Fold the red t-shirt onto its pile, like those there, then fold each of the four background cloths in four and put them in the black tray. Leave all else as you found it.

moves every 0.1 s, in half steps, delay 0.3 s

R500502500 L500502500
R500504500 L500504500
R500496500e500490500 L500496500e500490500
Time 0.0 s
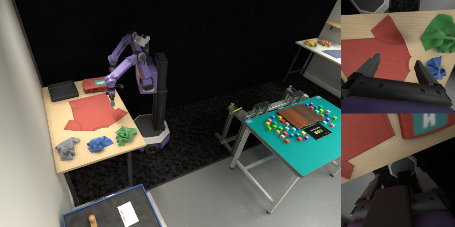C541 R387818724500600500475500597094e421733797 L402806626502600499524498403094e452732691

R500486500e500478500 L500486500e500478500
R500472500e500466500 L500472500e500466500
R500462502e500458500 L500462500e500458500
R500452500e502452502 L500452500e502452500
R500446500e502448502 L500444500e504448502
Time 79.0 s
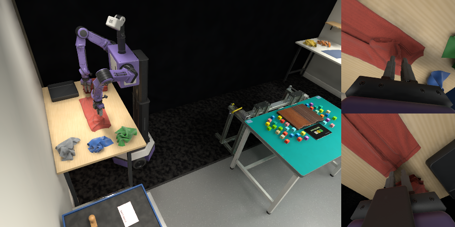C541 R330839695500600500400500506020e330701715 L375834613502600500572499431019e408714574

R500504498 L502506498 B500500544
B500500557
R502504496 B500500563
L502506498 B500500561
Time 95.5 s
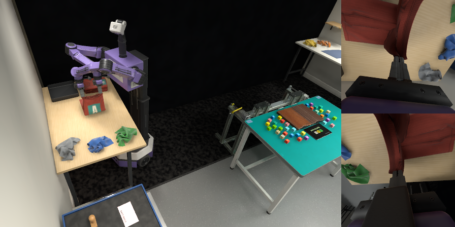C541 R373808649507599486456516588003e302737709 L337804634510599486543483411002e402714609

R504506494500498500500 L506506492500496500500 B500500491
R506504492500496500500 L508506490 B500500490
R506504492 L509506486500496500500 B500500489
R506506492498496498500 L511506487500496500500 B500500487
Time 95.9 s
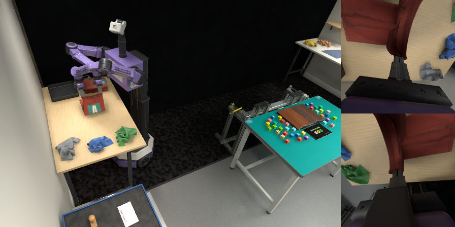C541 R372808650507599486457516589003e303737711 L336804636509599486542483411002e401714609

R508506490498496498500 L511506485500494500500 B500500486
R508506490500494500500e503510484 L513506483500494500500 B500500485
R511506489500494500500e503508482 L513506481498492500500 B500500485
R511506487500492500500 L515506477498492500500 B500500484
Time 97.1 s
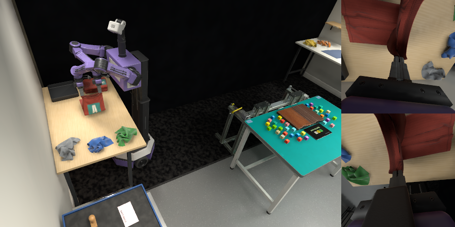C541 R371808651506599486459516590003e308738720 L335804638508599485540483410002e395711605

R517506479500490500500 L522504467500490500500 B500500477
R517506479500490500500 L524504467500490500500 B500500476
R515506479500490500500 L524506467498488498500e521488483 B500500475
R517506479498488498500 L524506465498488498500e521488483 B500500475
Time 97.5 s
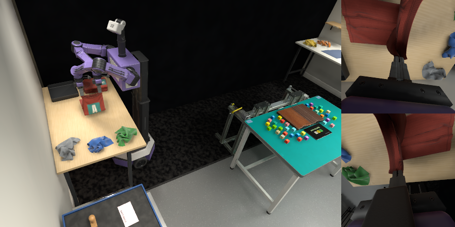C541 R371808651506599485460516590003e311739723 L334804638508599486540484410002e392710603

R517504477500488498500 L524506465500488500500e523488481 B500500475
R519506477500488500500 L524506463500488500500 B500500476
R517506477500488500500 L526506461500488500500 B500500475
R519506477500488500500 L526506461500488500500 B500500475
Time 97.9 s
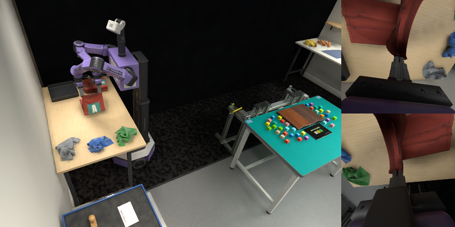C541 R370808652507599485460516590003e314740727 L334804639508599485539483410002e389708602

R519506477500488500500e505506472 L526506461500488500500 B500500475
R519506477498488500500e505510472 L526506463500488500500 B500500475
R517506477498488500500e507510470 L526504463498488498500 B500500475
R517504477500488500500e505508472 L524504463498488498500 B500500475
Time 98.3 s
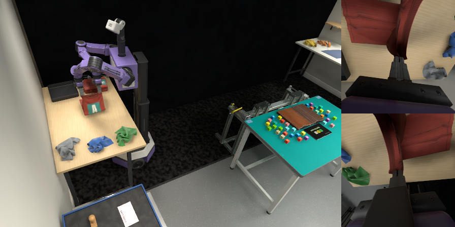C541 R370808652506599485460516590003e318740730 L334804639508599486539484409002e386706600

R517504475500488500500 L524506463498488500500 B500500476
R519506475500490500500 L526506463500488500500 B500500476
R519506475500490500500 L526506463500488500500 B500500477
R519506477500488500500 L526506463500488500500 B500500477
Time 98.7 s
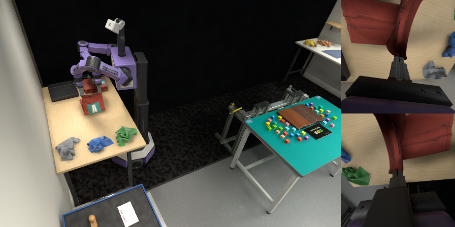C541 R370808652506599485460516590003e321741733 L334804639509598485539483409002e383705599

R517506479498488500500 L524506463500488500500 B500500478
R517506479498488500500 L524506465500488500500 B500500478
R517506479500490500500e505510474 L524506467500490498500 B500500479
R515504479500490500500 L522506467498490500500 B500500480
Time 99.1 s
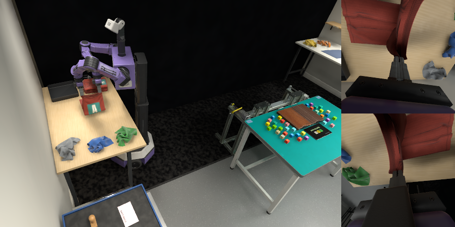C541 R371808651506599485460516590003e325742734 L334804639508599485539483410002e381704596

R515506481500490500500 L522504467498490500500 B500500480
R515506481500490500500 L522504469500490500500 B500500481
R515506483500490500500 L521506471500490500500e523492483 B500500482
R515504483500492500500 L519506471500490500500e523492485 B500500483
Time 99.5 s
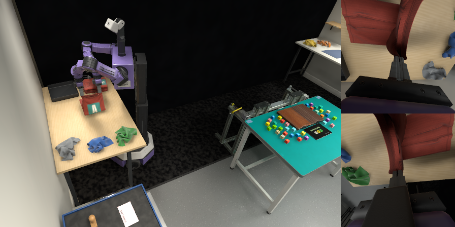C541 R370808651506599485460516590003e329743736 L334804638508599485539483410002e379704595

R515504483500492500500 L517506473500490500500 B500500484
R513506483500492500500 L517506475500492500500 B500500486
R513506485498492500500 L517506475498492498500 B500500487
R511506485498492500500 L515506477498492500500 B500500487
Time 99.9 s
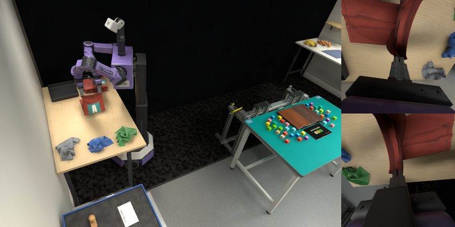C541 R371808651506599485459516590003e332743737 L335804638508599486540484410002e378703594

R511506487500494500500 L515504479 B500500488
R509506488500494498500 L513506483500494500500 B500500490
R509506488500494500500e503510486 L513504483500494500500 B500500491
R508506490500494500500 L513506483500494498500 B500500492
